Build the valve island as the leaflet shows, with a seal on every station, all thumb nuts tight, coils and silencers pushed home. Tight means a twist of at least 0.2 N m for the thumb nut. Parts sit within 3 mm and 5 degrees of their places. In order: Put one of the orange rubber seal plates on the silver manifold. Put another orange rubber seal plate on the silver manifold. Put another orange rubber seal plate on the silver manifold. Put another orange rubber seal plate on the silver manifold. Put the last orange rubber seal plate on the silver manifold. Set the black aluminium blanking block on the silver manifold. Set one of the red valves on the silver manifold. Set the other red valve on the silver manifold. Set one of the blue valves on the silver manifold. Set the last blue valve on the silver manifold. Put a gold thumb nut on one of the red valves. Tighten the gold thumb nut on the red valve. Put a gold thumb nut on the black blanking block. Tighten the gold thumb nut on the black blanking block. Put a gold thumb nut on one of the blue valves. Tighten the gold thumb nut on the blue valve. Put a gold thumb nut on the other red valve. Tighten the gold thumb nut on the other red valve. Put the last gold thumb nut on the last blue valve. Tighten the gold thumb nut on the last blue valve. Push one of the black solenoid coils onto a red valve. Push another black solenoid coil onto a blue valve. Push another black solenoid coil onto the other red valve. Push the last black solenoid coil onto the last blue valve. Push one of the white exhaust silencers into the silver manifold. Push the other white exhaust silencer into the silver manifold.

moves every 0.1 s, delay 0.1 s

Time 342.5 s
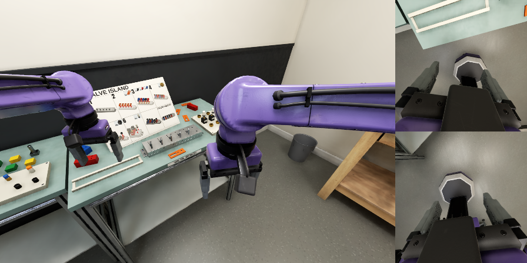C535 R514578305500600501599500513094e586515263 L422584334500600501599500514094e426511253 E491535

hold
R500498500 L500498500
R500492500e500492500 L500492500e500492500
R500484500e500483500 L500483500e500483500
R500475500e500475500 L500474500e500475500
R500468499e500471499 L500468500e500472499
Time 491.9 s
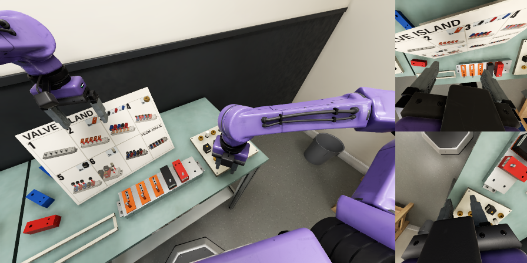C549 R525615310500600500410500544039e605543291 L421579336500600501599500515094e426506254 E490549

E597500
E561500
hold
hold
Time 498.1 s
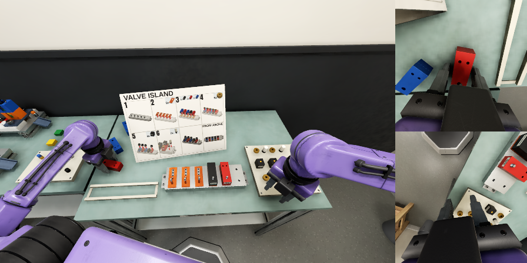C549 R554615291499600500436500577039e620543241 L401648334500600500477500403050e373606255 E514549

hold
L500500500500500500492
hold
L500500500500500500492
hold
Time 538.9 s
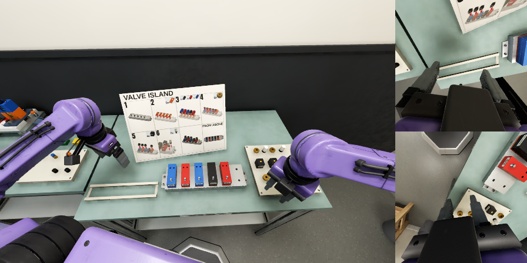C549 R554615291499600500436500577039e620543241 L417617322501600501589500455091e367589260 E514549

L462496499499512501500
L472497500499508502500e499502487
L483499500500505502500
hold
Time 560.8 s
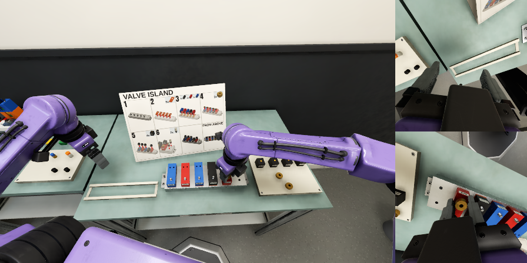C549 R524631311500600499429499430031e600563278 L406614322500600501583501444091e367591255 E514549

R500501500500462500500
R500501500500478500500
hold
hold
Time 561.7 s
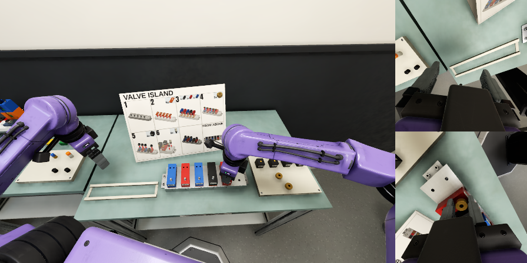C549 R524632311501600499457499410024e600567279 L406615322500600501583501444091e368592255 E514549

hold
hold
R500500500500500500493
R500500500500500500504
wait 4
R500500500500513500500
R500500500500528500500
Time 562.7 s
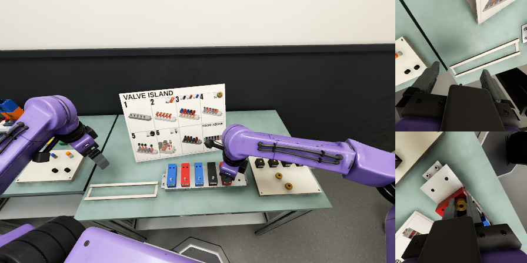C549 R524632311501600499457499410024e600567279 L406615322500600501583501444091e368592255 E514549

R500500499500545500500e499486499
R500500499500557500500
R500500499500564500500
R500499499500568500500e496478499
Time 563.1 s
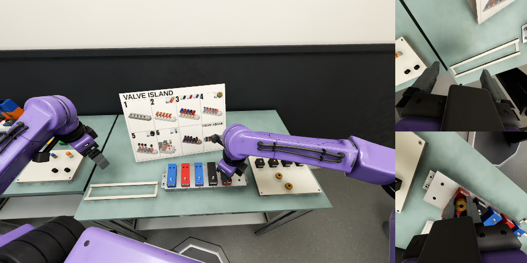C549 R524632311500600499419499442024e599561278 L406615322500600501583501444091e367592255 E514549

R500499499500569500500
R500499499500569500500
R500499499500569500500e493476498
R500499499500569500500
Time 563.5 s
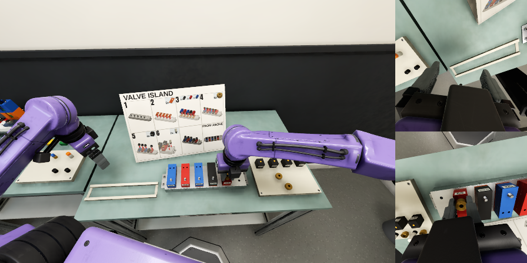C549 R523632311499600499401499514024e597554278 L406616322500600501583501444091e367592254 E514549

R500499499500570500500e491477497
R500499499500570500500
R500499499500570500500e488475496
R500499499500569500500
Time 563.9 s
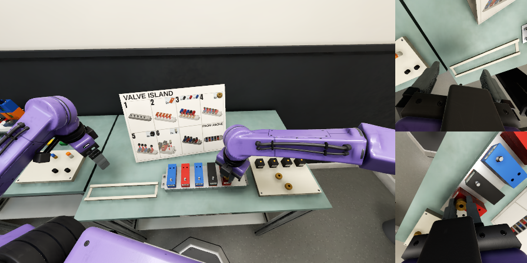C549 R523632312499600500439499580024e594546277 L406615322500600501583501444091e367592254 E514549

R500499499500569500500e485474496
R499499499500568500500
R499499500500559500500e484478496
R499499500500547500500
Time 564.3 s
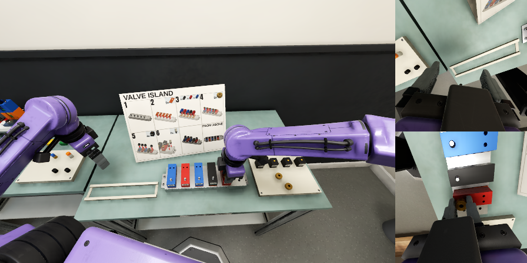C549 R523632312499600501502499600024e590540276 L406616322500600501583501444091e367592254 E514549

R499499500500529500500
R499499500500515500500
hold
hold
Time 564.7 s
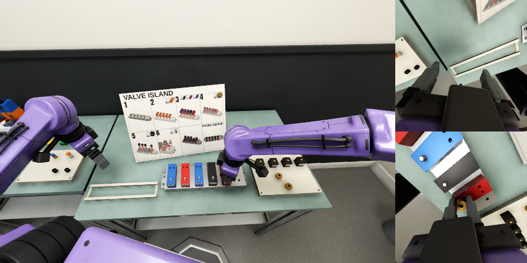C549 R523632313499600501543499590024e586535275 L406615322500600501583501444091e367592254 E514549

hold
hold
R499499500500512500500
R499499500500527500500e491490497
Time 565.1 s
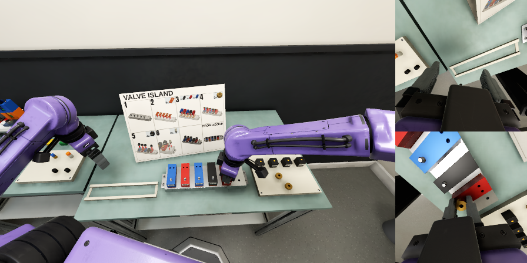C549 R523632313500600501546499589024e586535275 L406615322500600501583501444091e367592254 E514549

R499499500500544500500
R499499500500557500500e480480494
R499499500500564500500
R500499500500568500500
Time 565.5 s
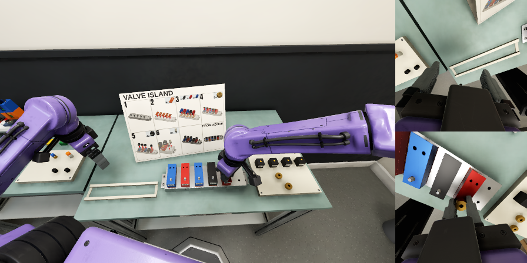C549 R524632313500600501581499559024e582530274 L406615322500600501583501444091e367592255 E514549

R500499500500569500500e469477490
R500499500500569500500
R500499500500569500500
R500499500500570500500e466481488
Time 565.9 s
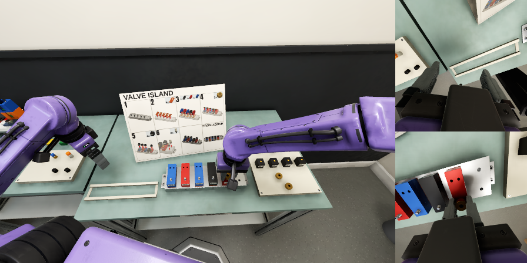C549 R525632313501600500597500477024e570521270 L406615322500600501583501444091e367592254 E514549

R500499500500570500500
R500499500500570500500
R500499501500569499500e465488488
R500499501500569499500
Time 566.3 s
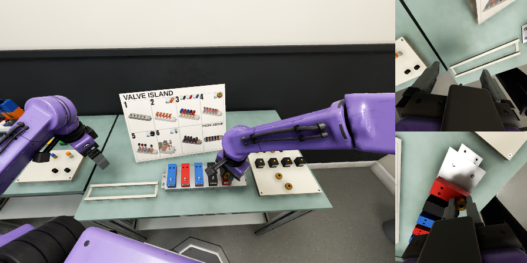C549 R525632312500600499552499415024e559516266 L406615322500600501583501444091e367592254 E514549

R500499500500569499500
R501499500500567499500
R501499500500558499500
R501499500500546499500
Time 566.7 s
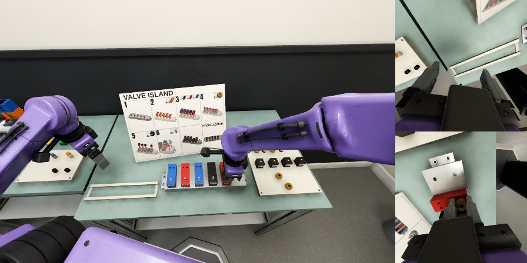C549 R525632311500600499481499402024e548514262 L406615322500600501583501444091e368592254 E514549

R501499500501529500500e488499495
R501499500501515500500
hold
hold
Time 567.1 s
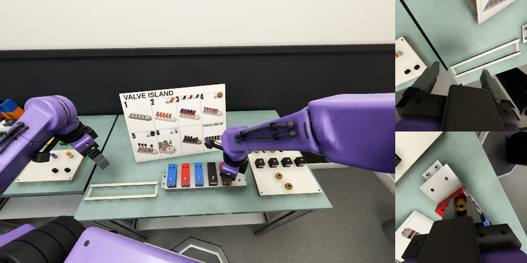C549 R525632311500600499457499410024e545514261 L406615322500600501583501444091e368592255 E514549

hold
hold
R501499500500500500514
R501499500500500500507
hold
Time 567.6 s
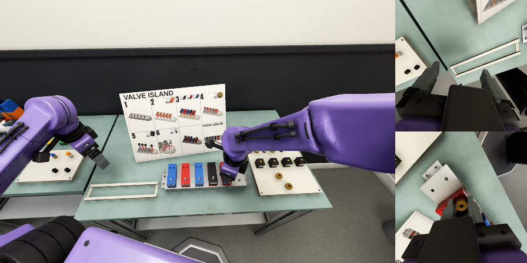C549 R525632311500600499456499410031e545514261 L406615322500600501583501444091e368592255 E514549

hold
R499500500500493500500
R499500500500480500500
R500500499500464500500
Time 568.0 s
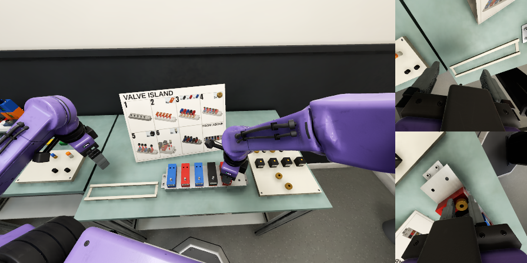C549 R525632311500600499463499407031e546514261 L406615322500600501583501444091e368592255 E514549

R501500499500449500500
R501500500500439500500e531504511
R500500500500433500500
R500500500500431500500
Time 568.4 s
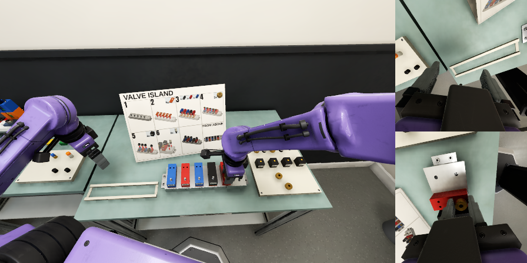C549 R525632311501600499514499401031e551514263 L406615322500600501583501444091e368592255 E514549

R500500500500431500500e536511513
R500500500500431500500
R500499500500431500500e537516513
R500500500500430500500
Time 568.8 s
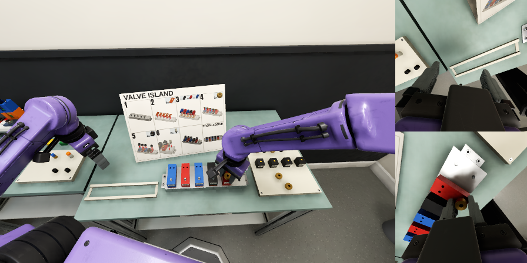C549 R525632312501600500585499447031e566519269 L406615322500600501583501444091e368592254 E514549

R500500500500430500500e536521512
R500500500500431500500
R500500501500431500500
R500500501500431500500e531525510
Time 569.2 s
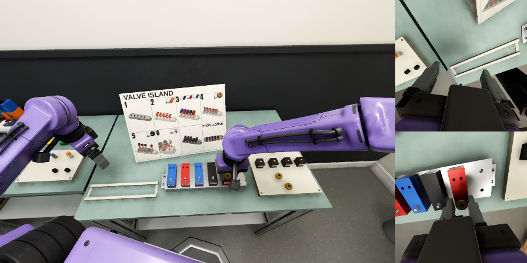C549 R524632313501600500597499523031e576525272 L406615322500600501583501444091e368592254 E514549

R500500500500430500500
R500500500500430500500e529528508
R501500500500431500500
R501500500500431500500
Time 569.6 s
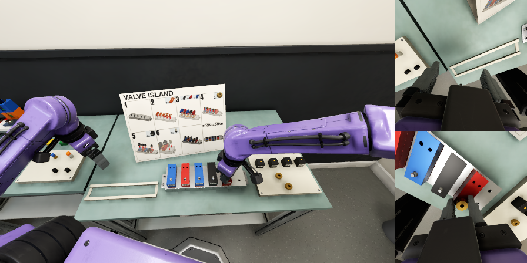C549 R523632313500600501553499585031e585534275 L406615322500600501583501444091e368592254 E514549

R501500500500431500500e522528506
R500500500500430500500
R500500500500430500500
R501500500500430500500e516527504
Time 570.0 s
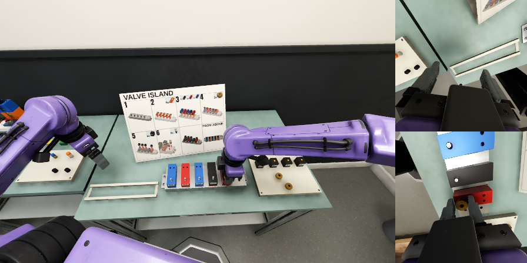C549 R522632312500600500478500598031e592543277 L406615322500600501583501444091e368592254 E514549

R500500500500431500500
R500500500500431501500e514528503
R500500501500431501500
R501500500500430500500e511527502
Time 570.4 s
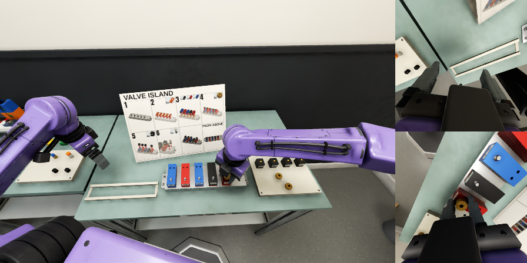C549 R523632311499600500422500562031e595549278 L406616322500600501583501444091e368592254 E514549

R501500500501430500500
R500500500500430500500
R500500500500430500500e506524501
R500500500500430500500
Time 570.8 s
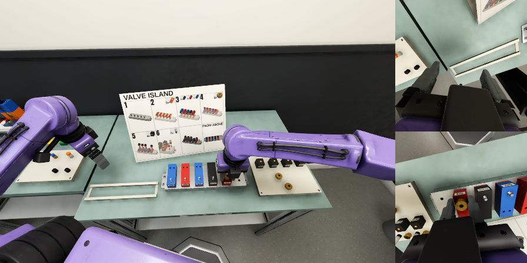C549 R523632311500600499402499480031e599559278 L406615322500600501583501444091e368592255 E514549

R500500499500430500500e505525501
R500500499500436500500
R500500500500447500500
R500500500500462500500
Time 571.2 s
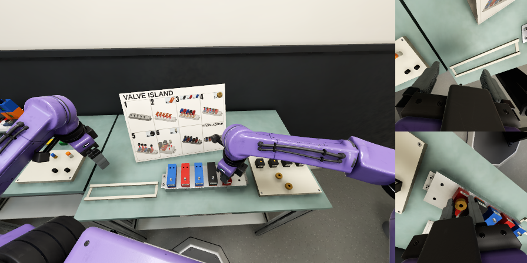C549 R524632310500600499440499420031e600566279 L406615322500600501583501444091e367592255 E514549

R500500500500478500500
hold
R500500500
hold
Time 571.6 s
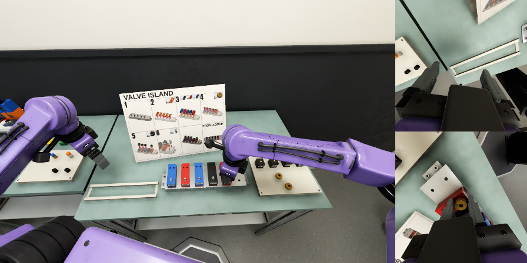C549 R524632311501600499457499410031e600567279 L406615322500600501583501444091e368592254 E514549

hold
R500500500500500500493
hold
R500500499500500500493
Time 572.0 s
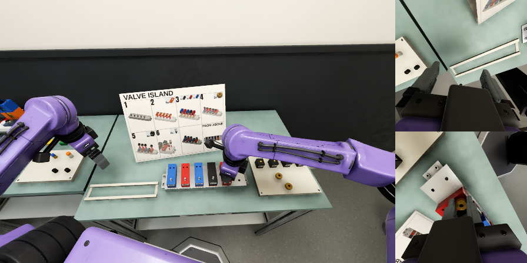C549 R524632311501600499457499410024e600567279 L406615322500600501583501444091e367592254 E514549

hold
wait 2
R500500499500513500500e500500500
R500500499500528500500
R500500499500545500500
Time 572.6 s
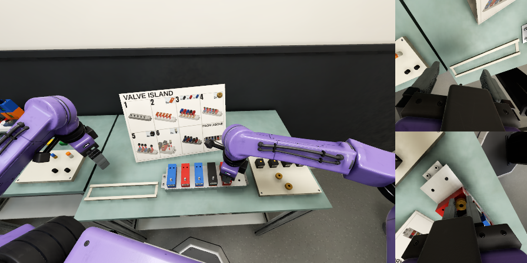C549 R524632311501600499451499413024e600567278 L406615322500600501583501444091e368592254 E514549

R499500499500557500500e497482499
R500500499500565500500
R500500499500569500500e496479499
R500500500500570500500
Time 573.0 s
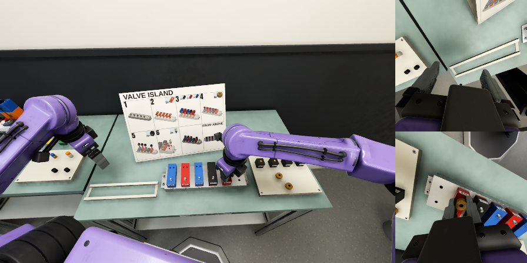C549 R524631311500600499410499457024e599559278 L406614322500600501583501444091e367591255 E514549

R500500500500570500500e494477499
R500500500500570500500
R500500500500569500500e492477498
R500500500500569500500
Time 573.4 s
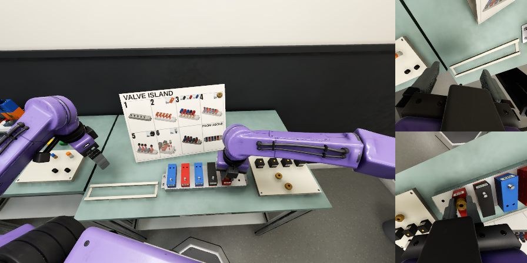C549 R523632311499600499406499533024e597553278 L406615322500600501583501444091e367592255 E514549

R500500500500569500500e490476497
R500500500500570500500
R500500500500570500500e487475496
R500500500500570500500
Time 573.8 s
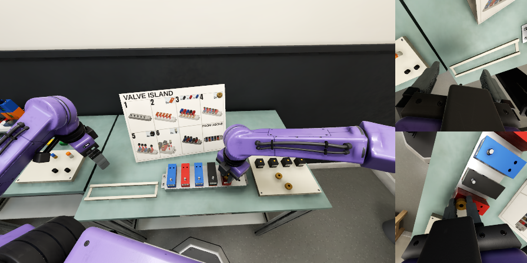C549 R523632312499600500456499590024e593544277 L406615322500600501583501444091e367592255 E514549

R500500500500568500500e484475496
R500500500500559500500
R500500500500546500500
R500500500500529500500
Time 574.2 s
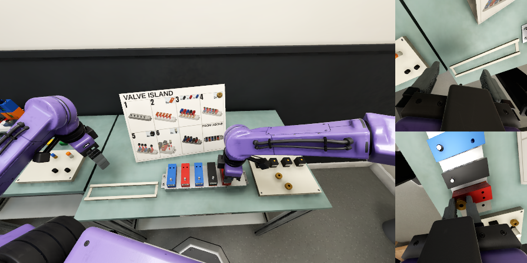C549 R523632313499600501526499597024e588537276 L406615322500600501583501444091e368592255 E514549

hold
hold
hold
hold
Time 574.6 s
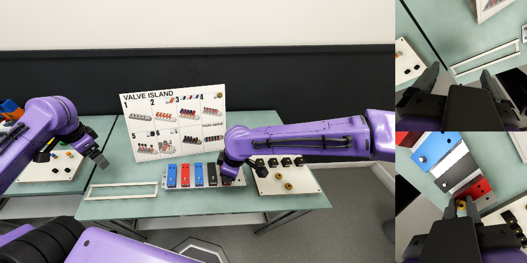C549 R523632313499600501543499590024e587535275 L406616322500600501583501444091e368592254 E514549

hold
R500500500500513500500e497497499
R500500500500527500500
R500500500500545500500
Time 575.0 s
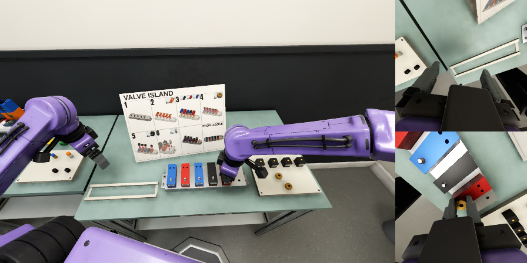C549 R523632313499600501553499585024e586534275 L406615322500600501583501444091e367592255 E514549

R500500500500557500500e479479494
R500500500500565500500
R500500500500568500500
R500500500499569500500e470477491
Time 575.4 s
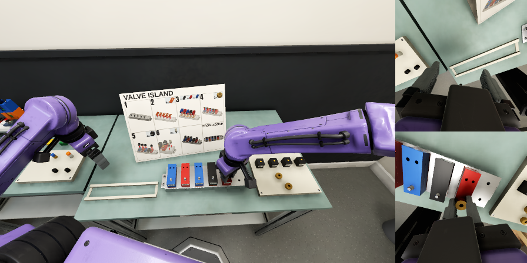C549 R524632313500600501594500533024e578527273 L406615322500600501583501444091e367592255 E514549

R500500500500569500500
R500500500500569500500e468481490
R500500500500569500500
R500500500500570499500
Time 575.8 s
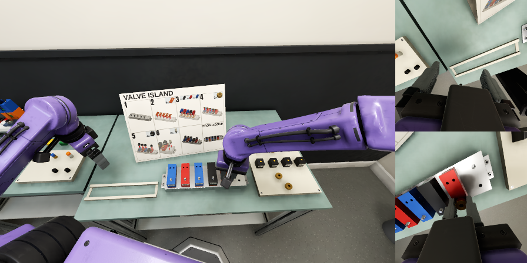C549 R525632312500600500591500458024e568520269 L406615322500600501583501444091e367592255 E514549

R500500500500570499500e464485488
R500500500500569499500
R500499500500569500500
R500499500500569500500
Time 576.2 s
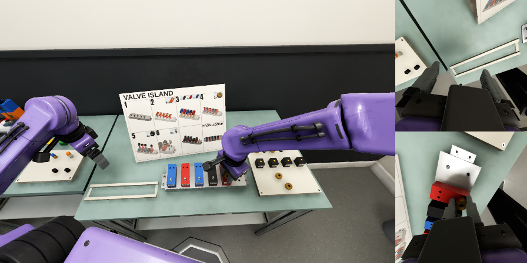C549 R525632312501600500535499406024e557515265 L406615322500600501583501444091e367592254 E514549

R500499500500567500500
R500499500500558499500e471496490
R500499500500546499500
R500499500500529499500
